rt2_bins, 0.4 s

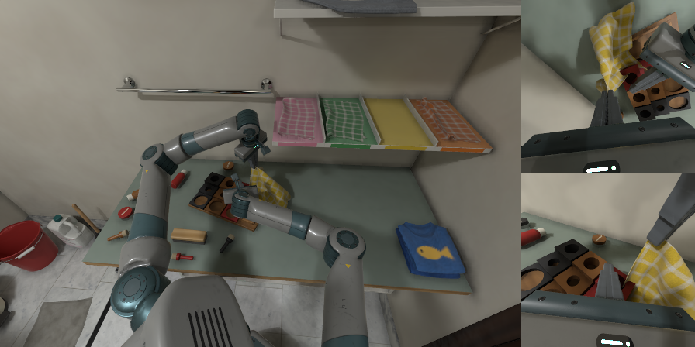R 588 402 62, 60 61 -51, 71 -70 0, 0. L 645 362 159, 24 15 -96, -97 11 -23, 3. Base. Camera 83 -110 834, 56 44 -71, 59 -80 -3

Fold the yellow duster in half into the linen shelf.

0 128 128 128 128 128 128 255 127 129 134 128 128 128 253 128 128 128
